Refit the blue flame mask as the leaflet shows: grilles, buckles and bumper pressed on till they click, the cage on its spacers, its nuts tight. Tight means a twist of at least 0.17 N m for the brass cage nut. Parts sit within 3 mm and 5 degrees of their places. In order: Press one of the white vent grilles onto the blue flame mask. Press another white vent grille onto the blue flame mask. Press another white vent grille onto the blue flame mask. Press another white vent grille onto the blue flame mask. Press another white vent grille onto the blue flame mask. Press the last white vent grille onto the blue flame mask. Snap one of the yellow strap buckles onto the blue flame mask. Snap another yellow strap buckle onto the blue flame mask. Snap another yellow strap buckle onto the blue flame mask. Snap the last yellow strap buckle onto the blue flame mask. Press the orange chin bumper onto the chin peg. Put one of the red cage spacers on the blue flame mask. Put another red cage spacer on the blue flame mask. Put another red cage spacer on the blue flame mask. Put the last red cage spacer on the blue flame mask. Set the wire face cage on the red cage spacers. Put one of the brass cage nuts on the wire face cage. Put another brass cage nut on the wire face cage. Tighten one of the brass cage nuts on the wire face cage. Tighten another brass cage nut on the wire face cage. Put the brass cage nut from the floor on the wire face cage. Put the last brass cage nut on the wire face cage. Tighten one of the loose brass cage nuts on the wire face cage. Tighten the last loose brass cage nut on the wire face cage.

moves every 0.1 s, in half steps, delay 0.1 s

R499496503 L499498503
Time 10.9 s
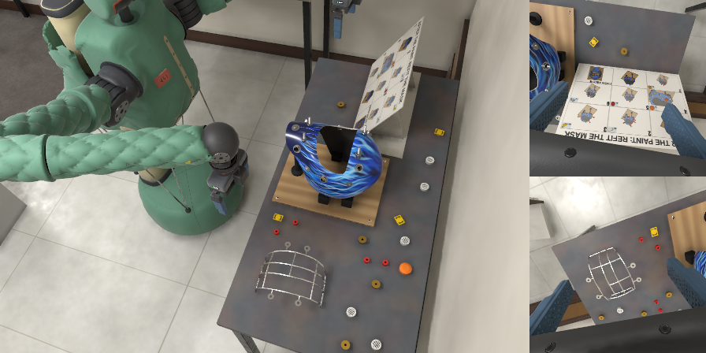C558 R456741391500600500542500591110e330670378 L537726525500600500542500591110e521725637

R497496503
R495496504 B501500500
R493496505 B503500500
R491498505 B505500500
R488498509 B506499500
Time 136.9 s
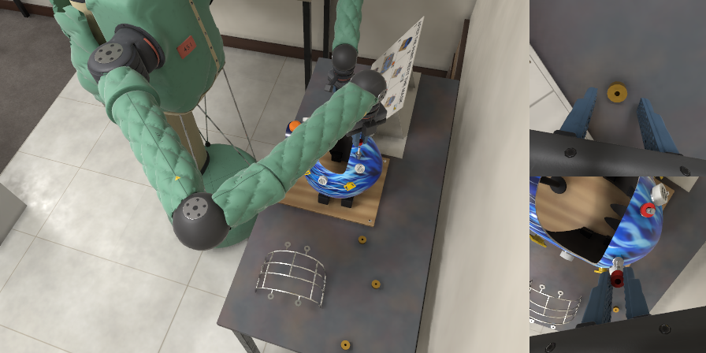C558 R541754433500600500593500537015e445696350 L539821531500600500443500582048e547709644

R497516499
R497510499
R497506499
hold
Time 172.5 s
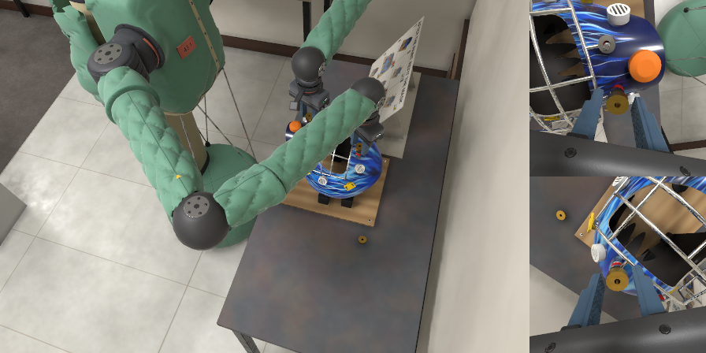C558 R540758433500600500434500575034e445693351 L507758463501600500419500559034e564689573

R499498503500398500500 L499498503498396501500
R500496504499398498500e511508507 L499496503500396500500
R499498503499396498500 L499498503500394500500
R499496503500396500500e508510503 L499496503500396500500
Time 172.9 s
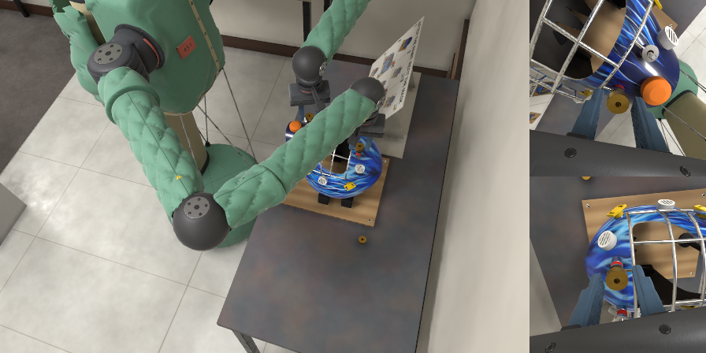C558 R540758433500600500400500508034e445694351 L507758463500600500401500484034e564688574

R499498503500398500500 L499498503500396500500
R500496504500398500500e508506505 L499498503500396500500e499498498
R497498503500396500500 L499498503500396500500
R499496503499398498500e508506505 L499496503500396500500
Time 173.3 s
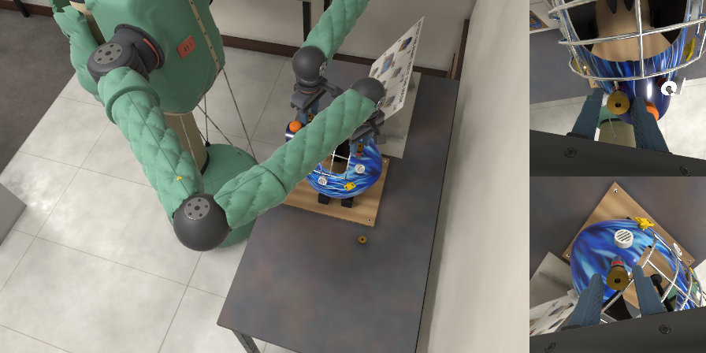C558 R540758433500600500418500443034e445694351 L507758463500600500434500425034e564686574

R499496503499396498500 L499496503500394500500
R500496504500404500500 L499498503500404500500e499496498
R499496503500438500500 L499496503500438500500
hold
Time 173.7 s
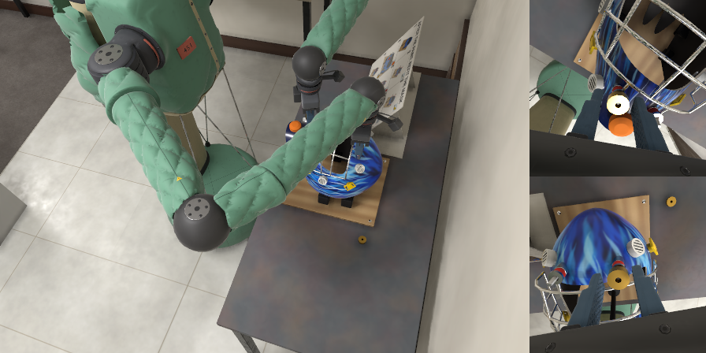C558 R540758433500600500484500401034e445695351 L507758463500600500509500400034e563685574

R499498503
R499498503500500500466 L499498503500500500466
hold
hold
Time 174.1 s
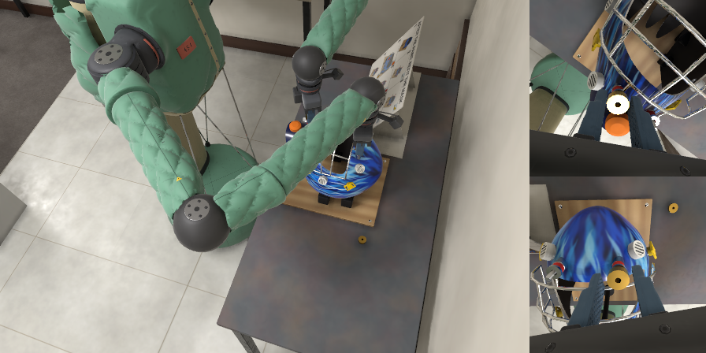C558 R540758433500600500489500401034e445695350 L507758463499600500514500401023e563684574

hold
hold
hold
R500496504498508501500 L497498503500508500500
R500498504498544501500 L497498503500544500500
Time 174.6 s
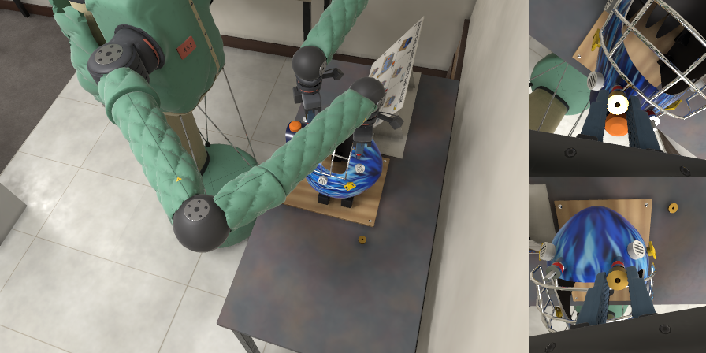C558 R540758433500600500488500401022e445695350 L507758463500600500513500401022e563684574

R500498504500582500500e511502507 L497498503500582500500
R500498504500602500500 L497498503500602500500
R500498504500604500500 L497498503500606500500
R499496503500604500500e506504504 L497498503500608500500e502516499
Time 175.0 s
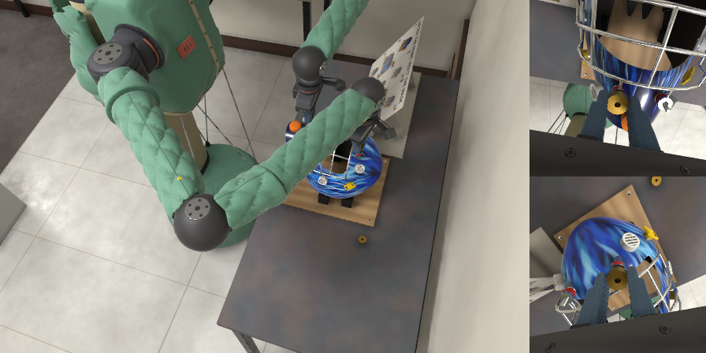C558 R540758433500600500442500419022e446694351 L507758463500600500464500407022e563685574

R499496503500604500500 L498498505500608500500
R500498504500604500500e511502507 L498498505500606500500
R500498504500604500500 L498498505500606500500
R500498504500602500500 L498498505500604500500
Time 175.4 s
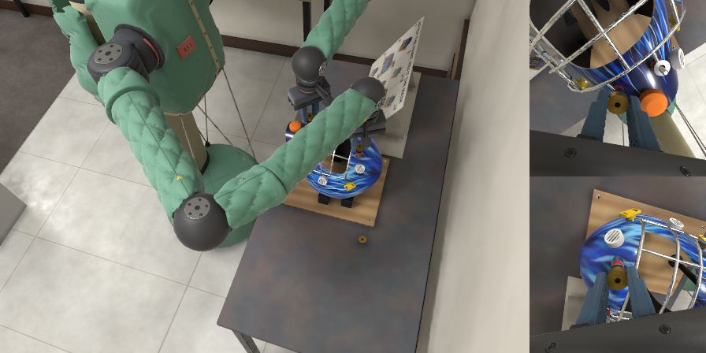C558 R540758433500600500400500493022e446694351 L507758463500600500405500469022e564687574

R499498503500604500500e508504503 L498498505500606500500e501512502
R497498503500604500500 L500498504500606500500
R497496503500604500500e508504505 L500498504500606500500
R497498503500602500500 L500498504500604500500
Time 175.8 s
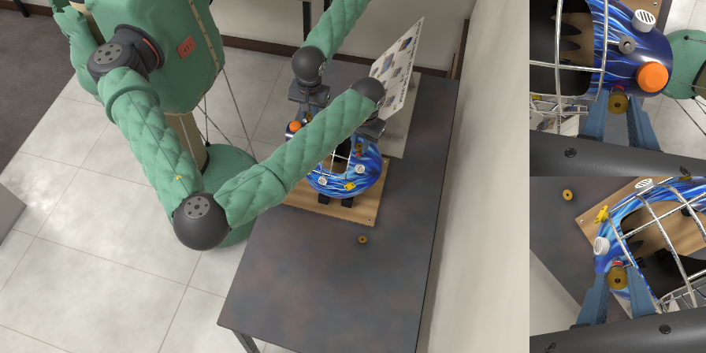C558 R541758433500600500419500558022e446693351 L507758463500600500407500538022e564688574

R497498503500602500500e508502503 L500498504500604500500e500510500
R497498503500606500500 L500498504500608500500
R497498503500604500500e508500505 L500498504500606500500
R498498505500602500500 L501498504500606500500
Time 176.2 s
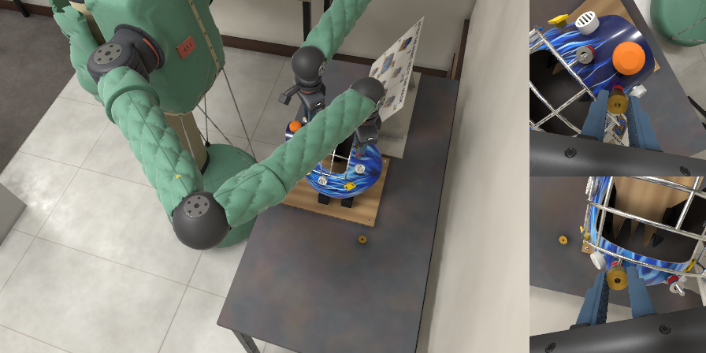C558 R541758433500600500492500600022e446692351 L507758463500600500470500595022e564689574

R498498505500604500500 L501498504500608500500e500508500
R498498505500602500500 L501498504500604500500
R498498505500604500500e508504503 L501498504499604498500
R498498505500606500500 L501498504499608498500
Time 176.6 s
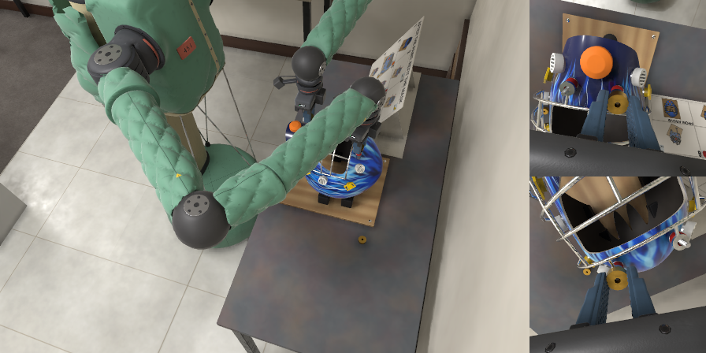C558 R541758433500600500556500583022e446692351 L507758463500600500537500593022e564690574

R498498505500604500500e505500502 L501498504500606500500
R498498505502604499500 L501498502500606500500
R498498505500604500500e510502505 L501498502499606498500e499506498
R498498505500602500500 L501498502500604500500
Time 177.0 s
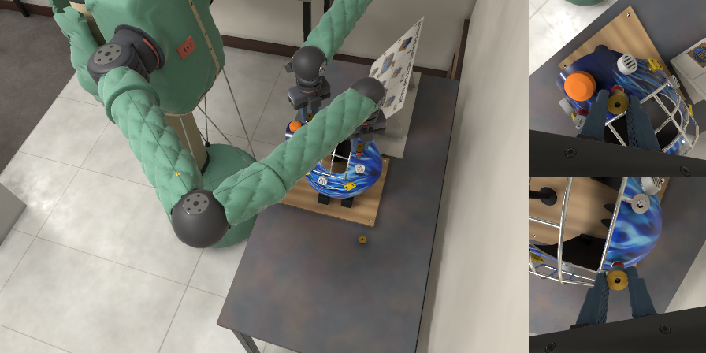C558 R541758433500600500598500519022e446691351 L507758463500600500593500538022e564692574

R498498505502596499500e508502505 L501498502500598500500
R498498505502558499500 L501498502500560500500
R498498505500522500500
R498498505500504500500
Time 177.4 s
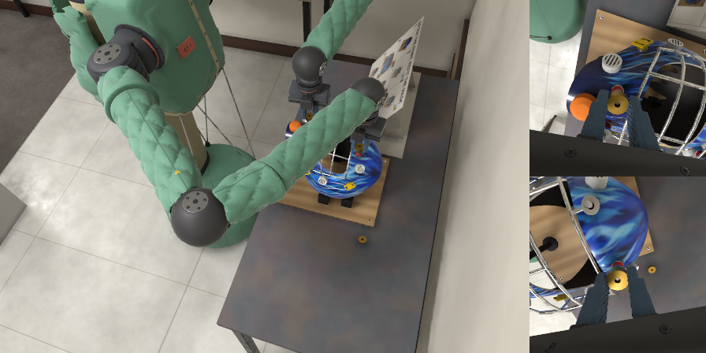C558 R541758433500600500590500457022e445690351 L507758463499600500597501474022e564692574

hold
R498498505500498500514 L499498503500500500514
R498498505500498500512 L499498503497500499512
hold
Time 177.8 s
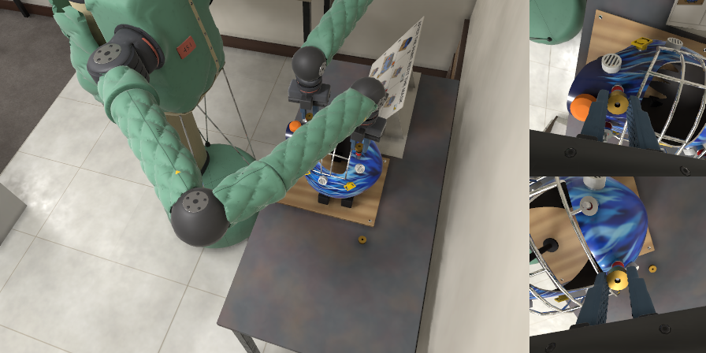C558 R541758433500600500589500455028e446689351 L507758463500600500596500472022e564692574

hold
R499496503500492500500 L499498503500492500500
R499496503500456500500 L498498501500456500500
R499496503500418500500e507512502 L498498501500418500500e499498498
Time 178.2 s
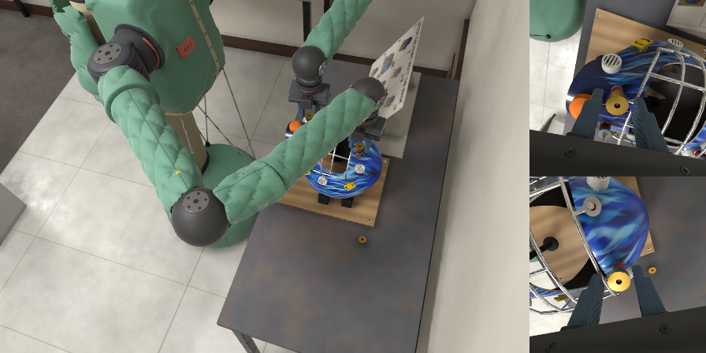C558 R540758433500600500592500461034e446690351 L507758463500600499598500479034e564692574

R498496501500402500500 L499496503500402500500
R499496503500398500500e508508503 L499496503500398500500
R499498503500396500500 L499498503500396500500
R499496503500398500500 L499498503500398500500
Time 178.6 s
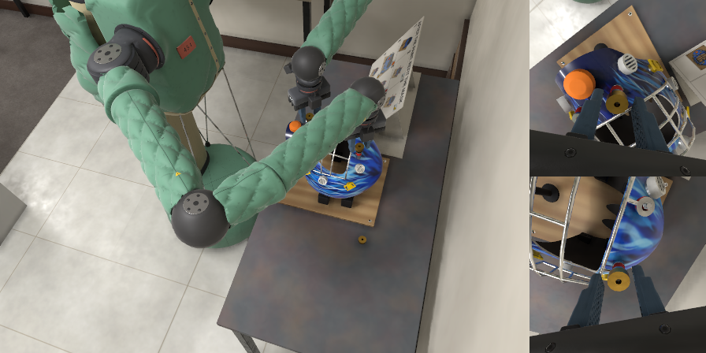C558 R540758433500600500595500532034e445691351 L507758463500600500587500550034e564691574

R499498503500396500500e508510503 L499498503500396500500e500500500
R499498503500398500500 L499498503500396500500
R499496503500396500500e508508503 L497496503498394501500
R499496503500398500500 L497496503498398501500
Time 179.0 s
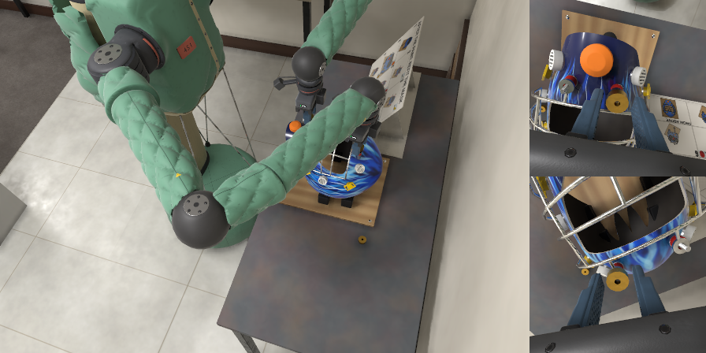C558 R540758433500600500552500585034e445692351 L507758463501600500535500594034e564690574

R499496503499394498500e511510507 L499496503500396500500
R499498503499398498500 L499498503500398500500
R499496503500396500500e511508507 L499498503500396500500e500502500
R499498503498396501500 L499498503500396500500
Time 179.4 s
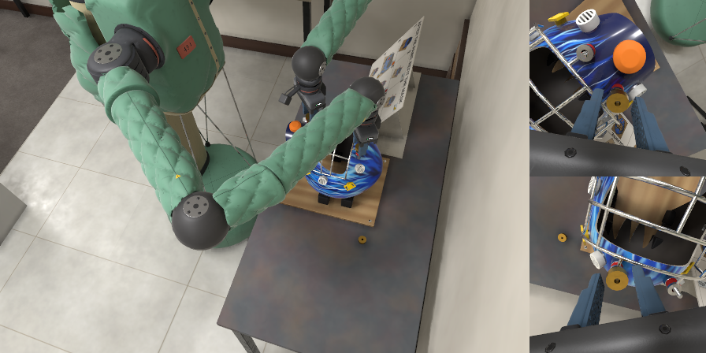C558 R540758433501600500469500595034e445693350 L507758463500600500451500587034e564690574

R499496503498396501500 L499496503500396500500e500498500
R499496503500398500500 L497496503500398500500
R499496503500396500500e508510503 L498496501500396500500
R499498503500396500500 L498498501499396498500
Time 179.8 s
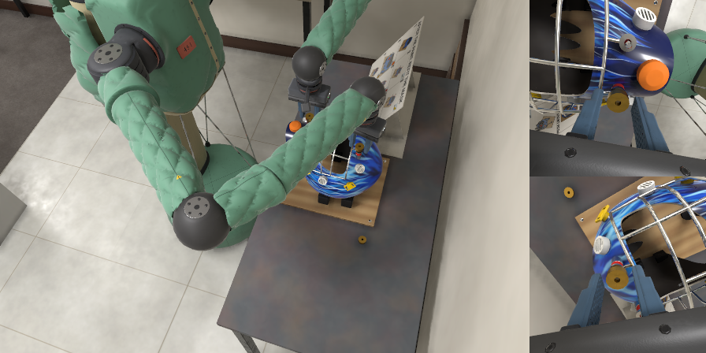C558 R540758433500600500411500545034e445694351 L507758463500600501404500528034e564688574

R500496504500396500500e508506505 L499498503499398498500e500500500
R499498503500398500500 L498498505500398500500
R499496503499396498500e508504505 L499496503500396500500
R499496503499396498500 L499496503500396500500
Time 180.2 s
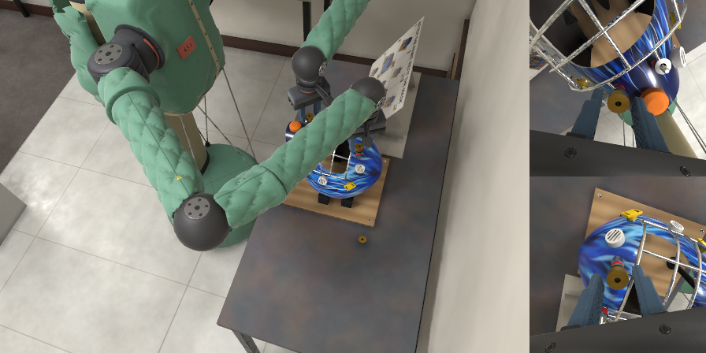C558 R540758433500600500405500470034e445694351 L507758463500600501412500452034e564687574

R497496503500398500500 L499498503500398500500e500498500
R497498503500398500500 L499498503500398500500
R499496503500396500500e511508507 L499498503499396498500
R499498503500396500500 L499498503499396498500
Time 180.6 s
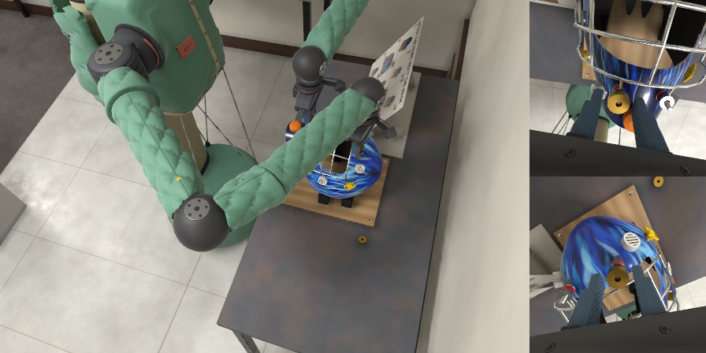C558 R540758433500600500453500412034e445695350 L507758463499600501470500405034e563685574

R500496504499396498500 L499496503500396500500e500500500
R499498503499404498500 L498496501500404500500
R499496503500438500500e511504507 L498496501500438500500
hold
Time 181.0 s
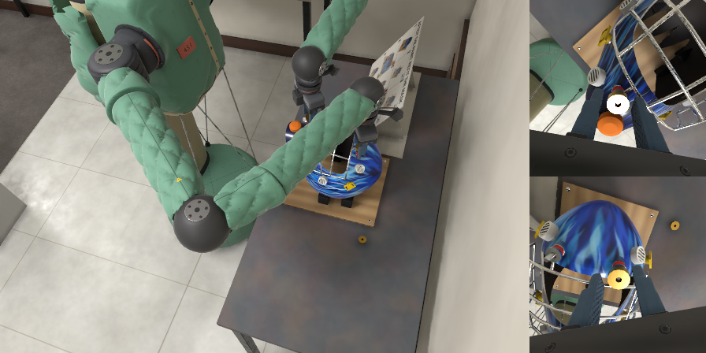C558 R540758433500600500523500403034e445696350 L507758463500600500540500409034e563684573

hold
R499500503500500500466 L500500504500500500466
hold
hold
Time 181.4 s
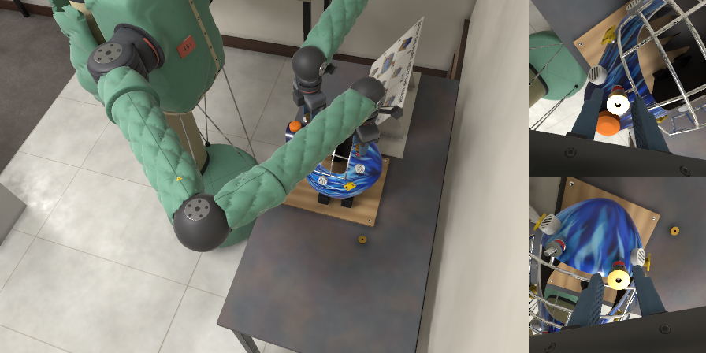C558 R540758433500600500527500404025e445695350 L507758463500600500544501410034e563684573

hold
L497496503
hold
R498496505500508500500 L497496503500508500500
R498496505500544500500 L497496503500544500500
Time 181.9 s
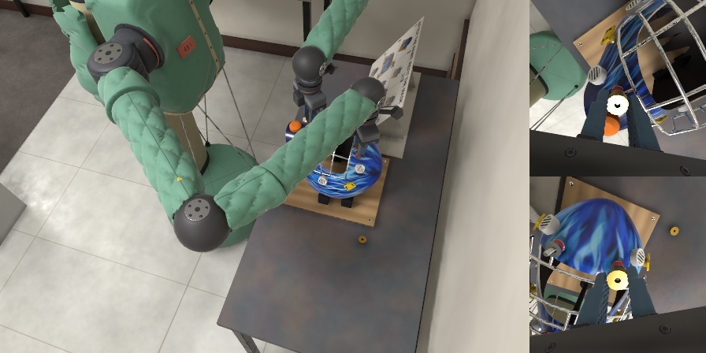C558 R541758433500600500527500404022e445695350 L507758463500600500544501410022e563684573

R498496505500582500500 L497496503500582500500
R498496505500600500500e509502507 L497496503500600500500e503516501
R498496505500604500500 L497496503498604501500
R498496505500604500500 L497496503500604500500e503514501
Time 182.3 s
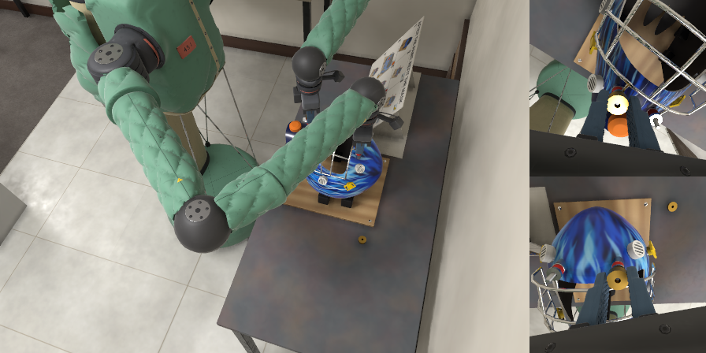C558 R540758433500600500476500403022e445695350 L507758463500600501495501400022e563685574

R498496505500604500500 L497496503500604500500
R497496503500606500500e509502507 L497496503500606500500e503512501
R498496505500604500500 L498496505500604500500
R498496505500604500500e511502507 L498496505500604500500
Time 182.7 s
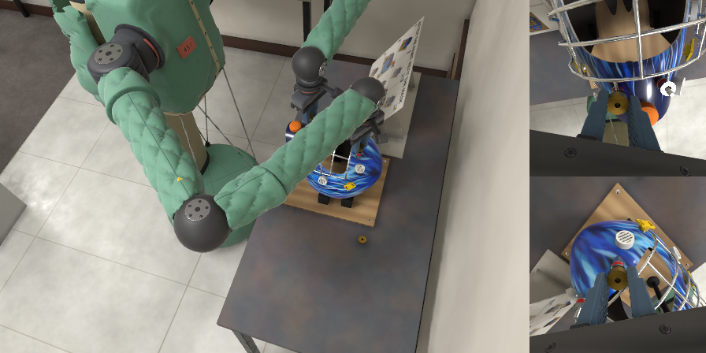C558 R540758433500600500420500439022e445694350 L507758463500600500433500425022e564686574

R498496505500606500500 L498496505500606500500
R498496505500606500500e510506505 L498496505500606500500e501510502
R498496505500604500500 L498496507500604500500
R498496505500604500500e508500505 L500496506500604500500
